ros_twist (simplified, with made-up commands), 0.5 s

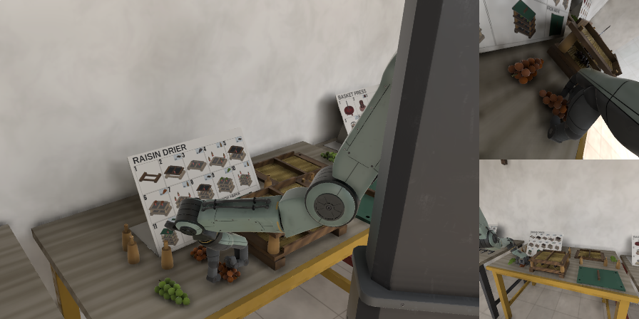R 302 382 5, -8 -7 -99, 84 -54 -3, 32, tips 20 21 133, 21 92 134, 7 52 90, -13 49 79. Base. Camera -660 245 782, 91 10 -41, 11 -99 1

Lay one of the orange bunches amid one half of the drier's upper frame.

twist: {linear: {x: 0.000, y: 0.000, z: -0.008}, angular: {x: 0.00, y: 0.00, z: 0.00}}
gripper: {position: 0.025}
thumb: {thumb_x: 0.002, thumb_y: 0.008, thumb_z: -0.008}
index: {index_x: 0.002, index_y: -0.010, index_z: -0.009}
middle: {middle_x: 0.000, middle_y: 0.000, middle_z: 0.000}
ring: {ring_x: 0.000, ring_y: 0.000, ring_z: 0.000}
cmd_vel: {linear: {x: 0.000, y: 0.000}, angular: {z: 0.000}}
